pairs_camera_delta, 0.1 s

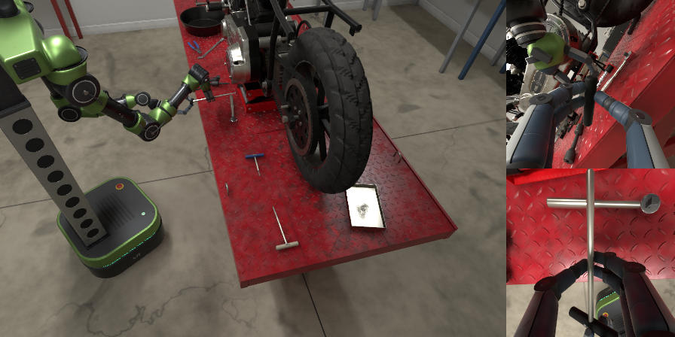R -221 -371 1769, 22 53 82, 25 78 -57, 0, tips 0 -8 145, 12 8 146, -12 5 146. L -329 -343 1751, 97 -22 4, 18 88 43, 10, tips 0 13 144, 12 -14 146, -12 -14 146. Base. Camera 1906, 2 -65 -76

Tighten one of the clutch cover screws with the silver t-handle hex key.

R: position x=-8 y=-1 z=+1 rotation rx=+3.1 ry=+1.2 rz=-2.9 thumb thumb_x=+0 thumb_y=+2 thumb_z=-1 index index_x=+0 index_y=-1 index_z=+0 middle middle_x=+0 middle_y=-1 middle_z=-1 | L: position x=-29 y=+0 z=-2 rotation rx=-11.9 ry=+2.4 rz=-0.8 grip=-10 thumb thumb_x=+0 thumb_y=-18 thumb_z=-9 index index_x=+0 index_y=+14 index_z=-6 middle middle_x=+0 middle_y=+14 middle_z=-6 | base forward=+0 left=+0 turn_left=+0.0
